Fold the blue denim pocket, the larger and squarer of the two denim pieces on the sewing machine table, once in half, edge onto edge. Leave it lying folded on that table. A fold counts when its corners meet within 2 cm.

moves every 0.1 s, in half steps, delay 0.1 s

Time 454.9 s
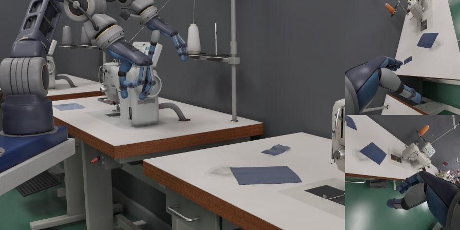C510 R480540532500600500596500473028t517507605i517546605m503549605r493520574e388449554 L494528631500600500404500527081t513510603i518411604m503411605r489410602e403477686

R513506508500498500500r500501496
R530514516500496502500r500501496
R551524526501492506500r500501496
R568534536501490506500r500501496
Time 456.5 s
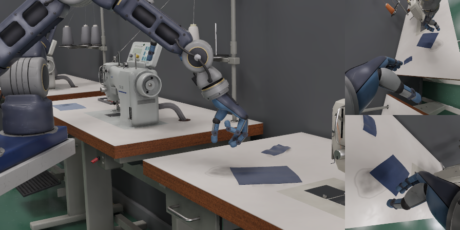C510 R532575558481598500598519499028t517507605i517546605m503549605r492527553e446482558 L494528631500600500404500527081t513510603i518411604m503411605r489410602e403477686

R528540515500494502500r499503497
R515526508
R505510505500498500500
R500502500
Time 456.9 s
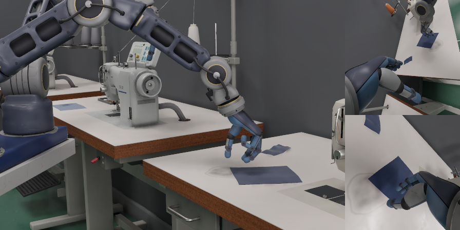C510 R539585562478598499598522503028t517507605i517546605m503549605r492531550e454492559 L494528631500600500404500527081t513510603i518411604m503411605r489410602e403477686

hold
hold
R500514500
R500530500
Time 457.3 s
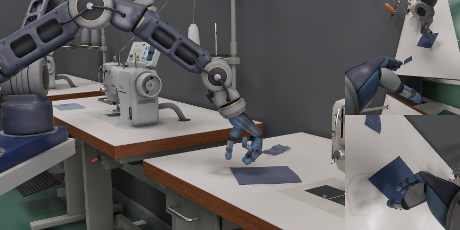C510 R539585562478598499597522504028t517507605i517546605m503549605r491531549e454493559 L494528631500600500404500527081t513510603i518411604m503411605r489410602e403477686

R500534498
R500526498
R498520500
R498516500
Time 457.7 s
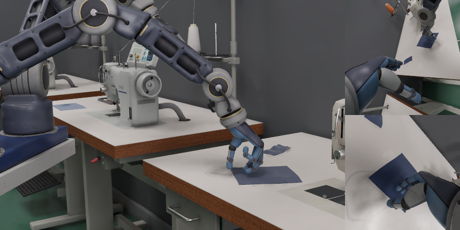C510 R540592562478598499597522504028t517507605i517546605m503549605r491531549e456497558 L494528631500600500404500527081t513510603i518411604m503411605r489410602e403477686

R498508500
hold
hold
R480502483502488496500
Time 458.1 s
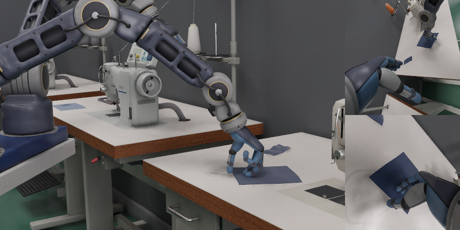C510 R540594562478598499598522504027t517507605i517545605m503548605r491531549e457498558 L494528631500600500404500527081t513510603i518411604m503411605r489410602e403477686

R459504469503476492500
R445504455501470490500
R439504454501468490500
R437504450503468490500
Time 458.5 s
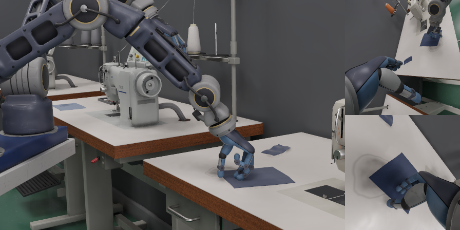C510 R532594555485599497597516521026t517507605i517544605m503548605r491531549e453493548 L494528631500600500404500527081t513510603i518411604m503411605r489410602e403477686

R437504450503468490500
R439504450505468491500
R441504453507470489500
R448506462510480481500
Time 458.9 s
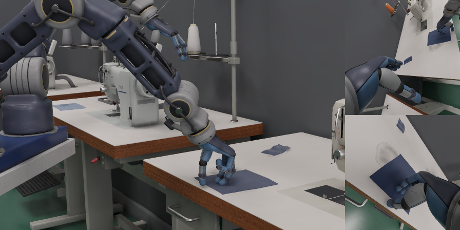C510 R521594545493600497590507543027t517507605i517545605m503548605r491531549e445489525 L494528631500600500404500527081t513510603i518411604m503411605r489410602e403477686

R457508475515492474500
R466508484518498470500
R471510487518500468500
R477510489520500468500
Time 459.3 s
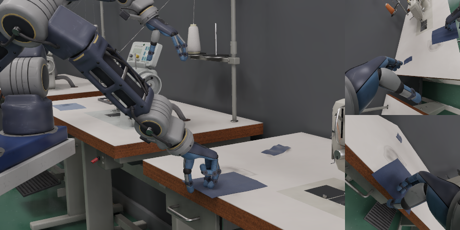C510 R514594541514599508587484548028t517507605i517547605m503549605r491531549e433496500 L494528631500600500404500527081t513510603i518411604m503411605r489410602e403477686

R481510490520500468500
R485510492518500468500
R489508495516500470500
R492506497511500479500
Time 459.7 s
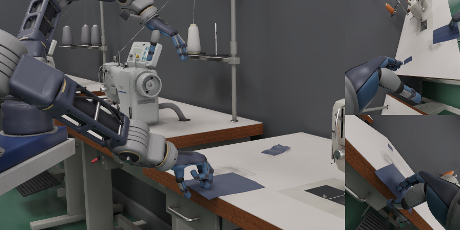C510 R512595540537591521580458544030t517507605i518548606m503550606r491531549e420516480 L494528630500600500404500527081t513510603i518411604m503411605r489410602e403477686

hold
R498502500
hold
Rt500509500
Rt499522500
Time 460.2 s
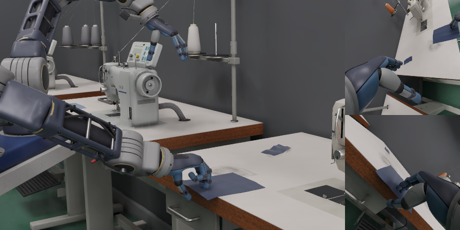C510 R511595539542587523577452542030t517507605i518548606m503550606r491531549e415527475 L494528630500600500404500527081t513510603i518411604m503411605r489410602e403477686

Rt499524498
Rt500523497
Rt502519496
hold
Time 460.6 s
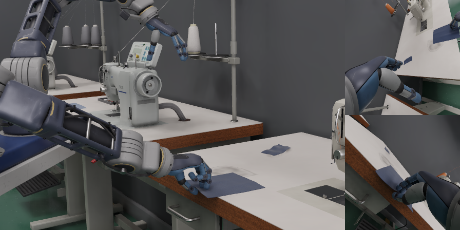C510 R511595539542587524577452542007t516530604i518548606m503550606r491531549e415527475 L494528630500600500404500527081t513510603i518411604m503411605r489410602e403477686

hold
R498502500
hold
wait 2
R498498500497500506500
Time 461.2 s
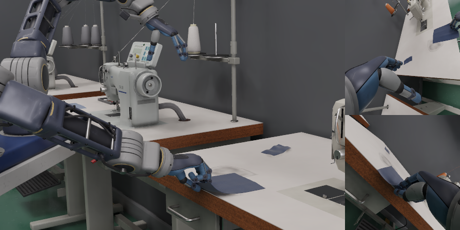C510 R511595539542587524577452542001t518537603i518550606m503550606r491531549e415527475 L494528630500600500404500527081t513510603i518411604m503411605r489410602e403477686

R500492502495498511500
R502486502489498521500
R503480504485500528500
R507472505480500532500
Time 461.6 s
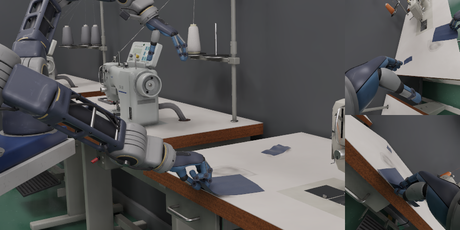C510 R511594539535592520580460545000t518538603i518550606m503550606r491531549e419517479 L494528630500600500404500527081t513510603i518411604m503411605r489410602e403477686

R511466507480500534500
R524458515480500536500
R538452523480500536500
R549458528480500534500
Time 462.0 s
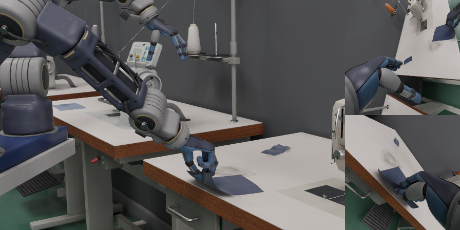C510 R514588541510599507587488548000t518538603i518550606m503549605r491531549e430492501 L494528630500600500404500527081t513510603i518411604m503411605r489410602e403477686

R551470528480500534500
R543482525480500534500
R534490520482500532500
R519498512487500521500
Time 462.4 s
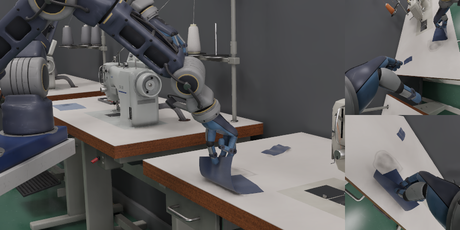C510 R523582546485599492586517548000t518538603i518550606m503549605r491531549e443485527 L494528630500600500404500527081t513510603i518411604m503411605r489410602e403477686

hold
hold
hold
R498498500
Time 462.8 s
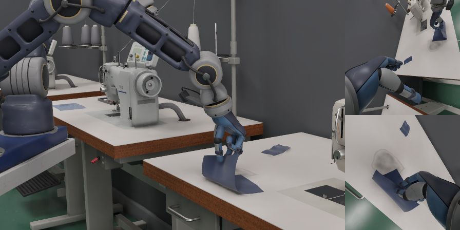C510 R526581547476596487584527547000t518538603i518550606m503549605r491531549e447488533 L494528631500600500404500527081t513510603i518411604m503411605r489410602e403477686

hold
hold
R512500497503512508500
R527502495506522517500
R527506495508522519500
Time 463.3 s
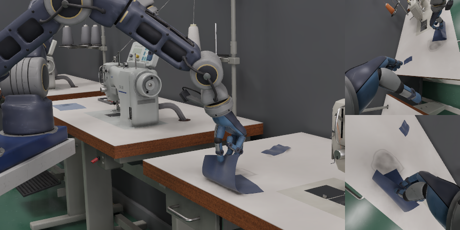C510 R527581547473596489585529544000t518538603i518550606m503549605r491531549e448489534 L494528631500600500404500527081t513510603i518411604m503411605r489410602e403477686

R521506496506518515500
R519508496505514513500
R521510496505516511500
R527516495509520513500
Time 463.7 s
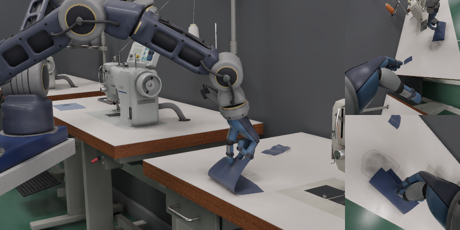C510 R532583547461592498586538534000t518538603i518550606m503549605r491531549e454498536 L494528631500600500404500527081t513510603i518411604m503411605r489410602e403477686

R531524496510524513500
R529530497509520509500
R524528501508512503500
R516522502504506498500
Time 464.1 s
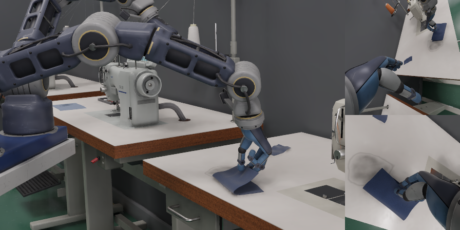C510 R538588546453588510587543523000t518538603i518550606m503549605r491531549e460512537 L494528631500600500404500527081t513510603i518411604m503411605r489410602e403477686

R510514501
R504506500500500496500
hold
hold
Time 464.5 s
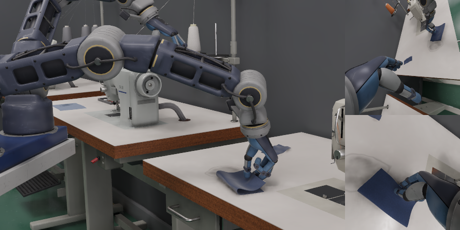C510 R541592547455588513588542522000t518538603i518550606m503549605r491531549e462517537 L494528631500600500404500527081t513510603i518411604m503411605r489410602e403477686

R498496502500500500500
hold
R498498500
hold
Rt495488502i500503499m500504500r501496511
R500496500t493471501i500517498m500516500r499510542
